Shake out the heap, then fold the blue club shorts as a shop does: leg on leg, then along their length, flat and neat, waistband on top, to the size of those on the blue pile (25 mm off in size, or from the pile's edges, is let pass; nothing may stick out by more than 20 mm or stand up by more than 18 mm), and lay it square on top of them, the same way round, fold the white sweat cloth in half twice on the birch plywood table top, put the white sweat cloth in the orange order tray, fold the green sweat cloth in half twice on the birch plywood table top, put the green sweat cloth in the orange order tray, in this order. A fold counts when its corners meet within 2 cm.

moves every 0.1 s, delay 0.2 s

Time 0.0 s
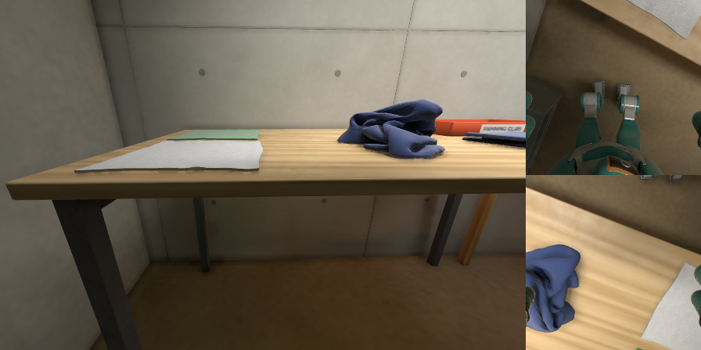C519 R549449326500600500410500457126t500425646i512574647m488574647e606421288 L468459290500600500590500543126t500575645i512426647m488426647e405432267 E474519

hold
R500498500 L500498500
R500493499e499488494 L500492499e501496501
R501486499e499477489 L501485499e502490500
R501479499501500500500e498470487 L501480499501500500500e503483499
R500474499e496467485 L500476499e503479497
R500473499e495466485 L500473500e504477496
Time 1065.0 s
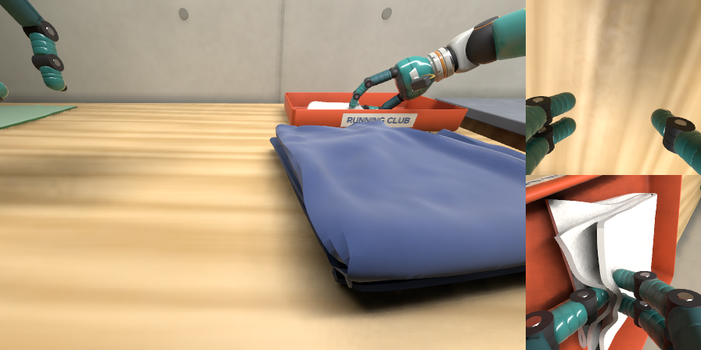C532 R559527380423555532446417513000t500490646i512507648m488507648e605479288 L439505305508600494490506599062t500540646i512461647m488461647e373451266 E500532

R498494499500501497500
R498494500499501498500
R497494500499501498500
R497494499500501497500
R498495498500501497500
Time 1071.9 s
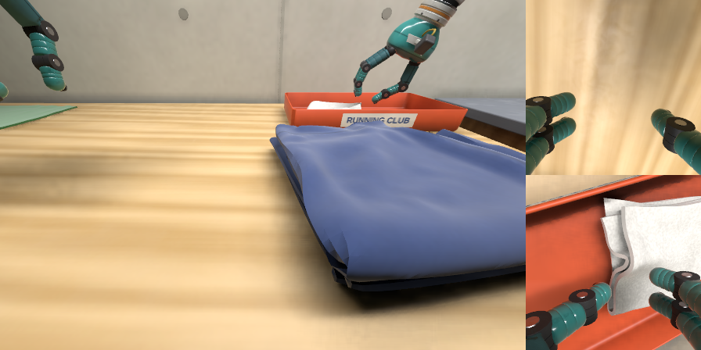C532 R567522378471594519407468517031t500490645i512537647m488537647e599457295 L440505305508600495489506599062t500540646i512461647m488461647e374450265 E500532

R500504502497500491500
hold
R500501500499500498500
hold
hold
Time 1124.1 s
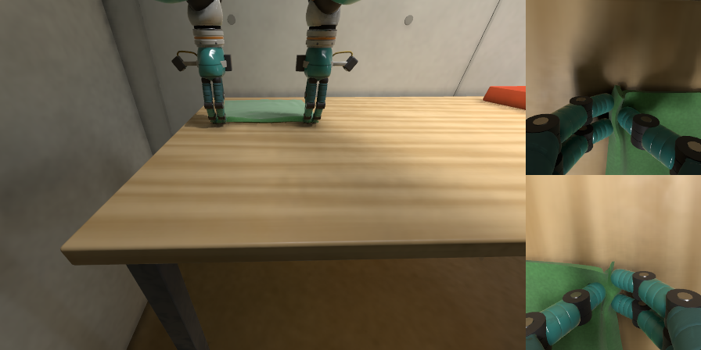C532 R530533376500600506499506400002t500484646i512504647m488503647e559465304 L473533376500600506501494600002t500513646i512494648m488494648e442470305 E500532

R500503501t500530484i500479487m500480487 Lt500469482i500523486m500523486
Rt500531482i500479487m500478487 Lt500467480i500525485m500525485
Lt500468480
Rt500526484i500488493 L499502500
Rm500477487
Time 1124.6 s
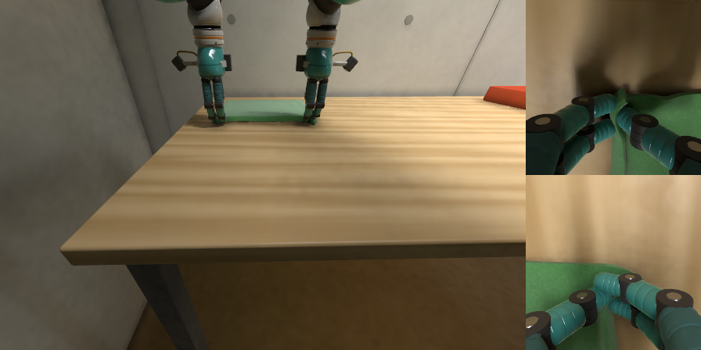C532 R530536374500600506500506400000t500491644i512492641m488503646e559468303 L473535373500600505500495600000t500511646i512495647m488495647e443472302 E500532

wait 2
R500500500i500491494m500478488
R501499500t500515491i500502499m500490493
R501497500t500495499i500522505m500510500
R501495500t500483501i500527505m500523501
R500494500t500479503i500531506m500524502
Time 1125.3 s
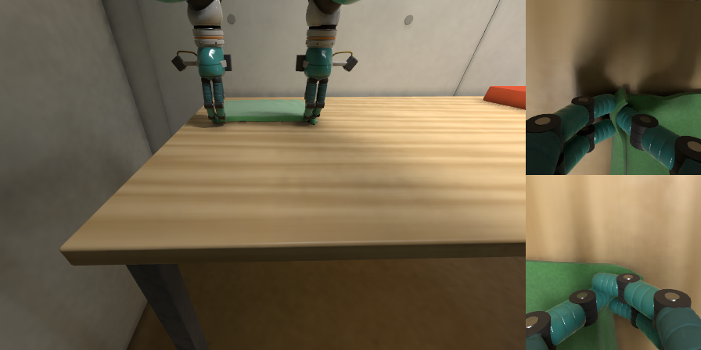C533 R530535374500600506500506400000t500491644i512494641m488504645e559467303 L473535373500600505500495600000t500511646i512495647m488495647e443472302 E500532

R499494500t500484502m500519501
R499495500t500494501i500511501m500507500
R500495500m500501500
R500496500
R500497501
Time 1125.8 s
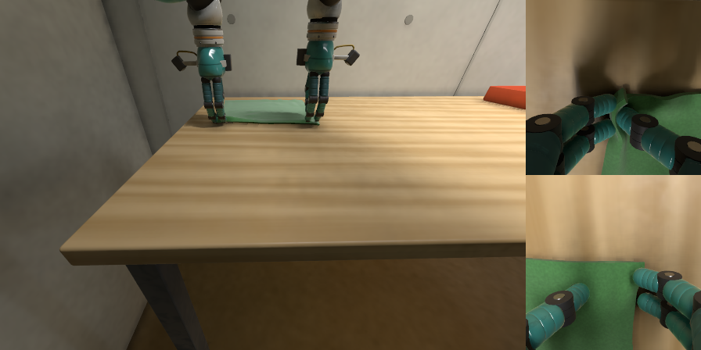C533 R530532374500600506500506400039t500471646i512526647m488528647e560465303 L472535373500600505500495600000t500511646i512495647m488495647e443472302 E500532

hold
hold
hold
R499503497500501501500
R498505494500503502500
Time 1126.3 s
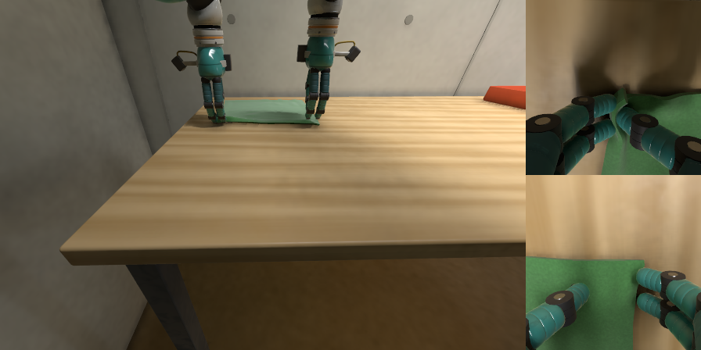C533 R530531374500600506500506400039t500471646i512527647m488527647e560465303 L473535373500600505500495600000t500511646i512495647m488495647e443472302 E500532

R499505493499505503500
R499505493499504503500
R499503496
R499501498500501500500
hold
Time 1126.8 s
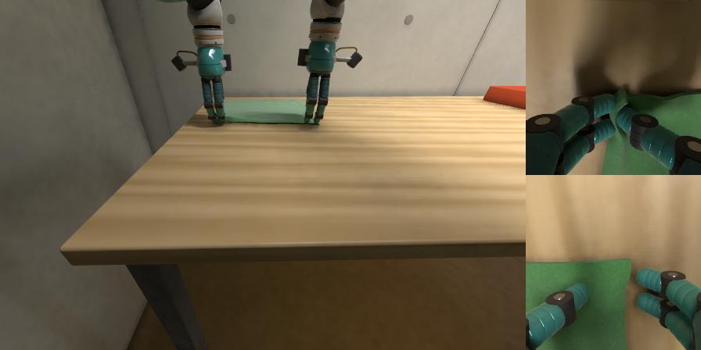C533 R529533371497600505494505400039t500471646i512527647m488527647e566465302 L473535373500600505500495600000t500511646i512495647m488495647e443472302 E500532

hold
hold
R500502501
R500503501
R499504500
R499504501
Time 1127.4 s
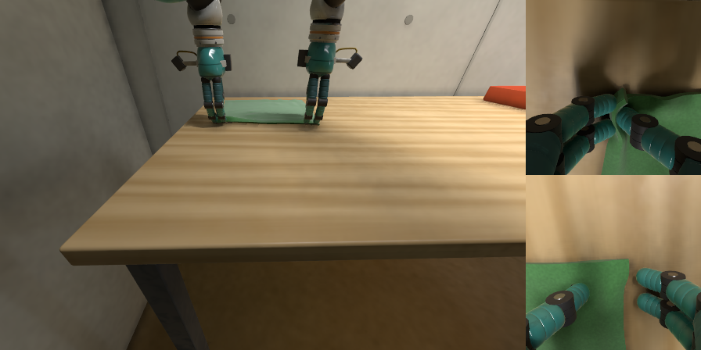C533 R529534371497600505493505400039t500471646i512527647m488527647e566466302 L472535373500600505500495600000t500511646i512495647m488495647e443472302 E500532

R499505501
R500505501500500501500
R500504500
R500500500500500500500 L500500500
hold
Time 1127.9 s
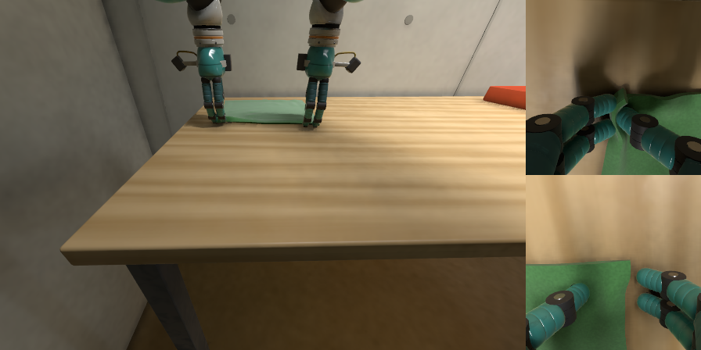C532 R530533373496600506492505400038t500472646i512527646m488527647e565464304 L473533376500600505501495600000t500511646i512495647m488495647e443470305 E500532

Rt500501500
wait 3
Rt500504500i500496500m500496500
Rt500505500i500495500m500495500
Rt500505500i500495500m500495500
Rt500505500i500495500m500495500
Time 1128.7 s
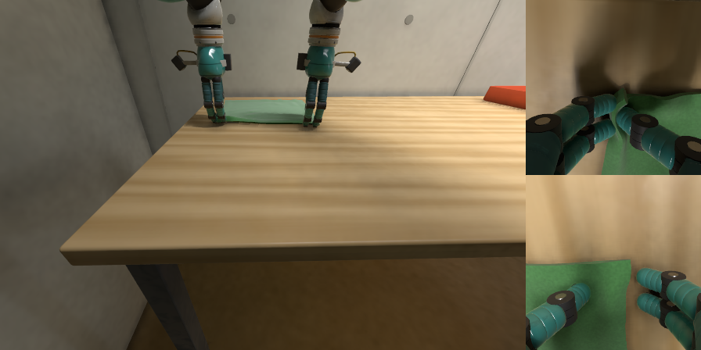C533 R529535371497600506493505400034t500474646i512525647m488526647e565466302 L472535373500600505500495600000t500511646i512495647m488495647e443472302 E500532

R500502500t500506500i500495500m500495500
R500503500t500506500i500495500m500495500
R500503500t500506500i500495500m500495500
R500504500t500506500i500495500m500495500
Rt500506500i500495500m500495500
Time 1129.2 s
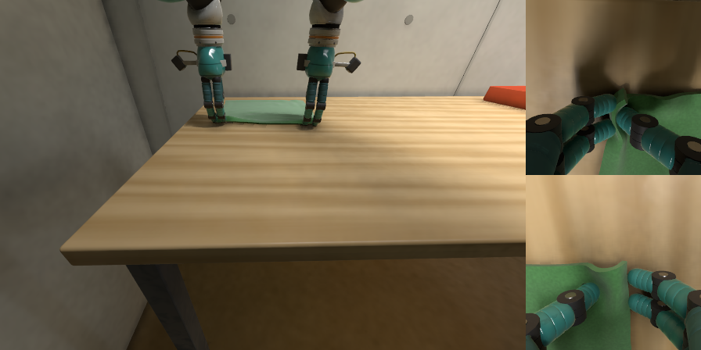C533 R529535371496600506493505400020t500482646i512518647m488518647e565467302 L472535373500600505500495600000t500511646i512495647m488495647e443472302 E500532

Rt500506500i500495500m500495500
Rt500506500i500495500m500495500
Rt500506500i500495500m500494500
Rt500501500i500495500m500494500
Rt500500499i500494500m500494500
